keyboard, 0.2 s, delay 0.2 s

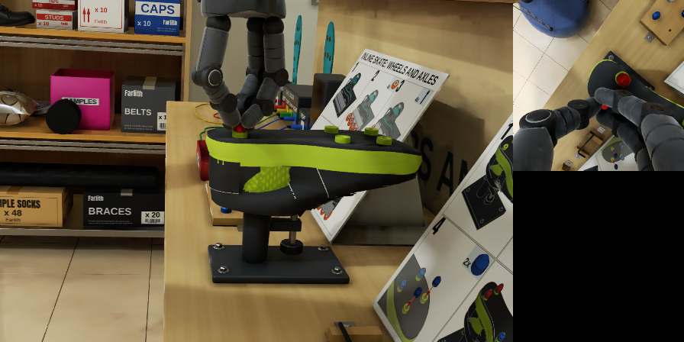R -15 142 806, -1 100 0, 74 1 67, 0, tips 0 -9 175, 15 4 176, -15 8 177. Base. Camera 359, 2 26 97, 100 -7 0

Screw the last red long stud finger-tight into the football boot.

> z13 thumb 0 -4 1 index 0 5 1 middle 0 4 1
